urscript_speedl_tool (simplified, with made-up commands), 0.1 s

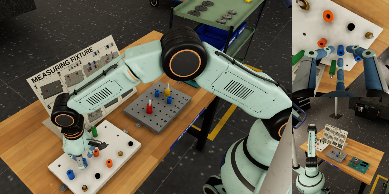R -212 717 440, 0 100 1, -72 1 -69, 36, tips 0 -26 147, 23 13 146, -22 13 146. Base. Camera 1619, 1 69 73, 100 -1 0

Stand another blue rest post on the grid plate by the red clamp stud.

speedl(in_tool([0.001, 0.003, 0.029, 0.00, 0.00, 0.00]), a=5)
rq_move(190)
set_thumb([0.000, 0.000, 0.000])
set_index([0.000, 0.000, 0.000])
set_middle([0.000, 0.000, 0.000])
set_base([0.000, 0.000, 0.00])
